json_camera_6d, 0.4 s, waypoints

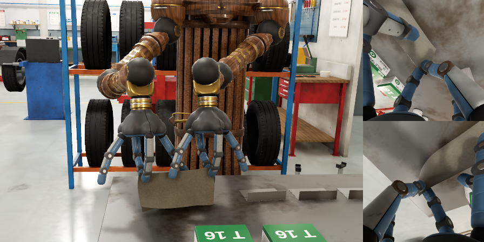R -103 148 1025, 4 100 -2, 42 -3 -91, 0, tips 0 -8 179, 126 0 173, 0 10 178, -115 0 177. L 81 140 1073, 4 100 -2, -42 3 91, 0, tips 0 7 179, 116 0 177, 0 -11 179, -116 0 177. Camera 1371, 2 -97 -24
{"right": {"position": [-0.103, 0.148, 1.025], "rotation": [0.905, -0.029, 0.424, 0.423, -0.035, -0.906], "gripper": 0.000, "thumb": [0.000, -0.008, 0.179], "index": [0.126, 0.000, 0.173], "middle": [0.000, 0.010, 0.178], "ring": [-0.115, 0.000, 0.177]}, "left": {"position": [0.081, 0.140, 1.073], "rotation": [-0.906, 0.029, -0.423, -0.422, 0.034, 0.906], "gripper": 0.000, "thumb": [0.000, 0.007, 0.179], "index": [0.116, 0.000, 0.177], "middle": [0.000, -0.011, 0.179], "ring": [-0.116, 0.000, 0.177]}}

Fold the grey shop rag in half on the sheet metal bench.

{"right": {"position": [-0.104, 0.148, 1.025], "rotation": [0.906, -0.028, 0.423, 0.422, -0.035, -0.906], "gripper": 0.000, "thumb": [0.000, 0.021, 0.157], "index": [0.129, 0.000, 0.171], "middle": [0.000, -0.032, 0.145], "ring": [-0.115, 0.000, 0.178]}, "left": {"position": [0.081, 0.140, 1.073], "rotation": [-0.906, 0.030, -0.423, -0.422, 0.033, 0.906], "gripper": 0.000, "thumb": [0.000, -0.024, 0.156], "index": [0.116, 0.000, 0.177], "middle": [0.000, 0.032, 0.144], "ring": [-0.116, 0.000, 0.177]}}
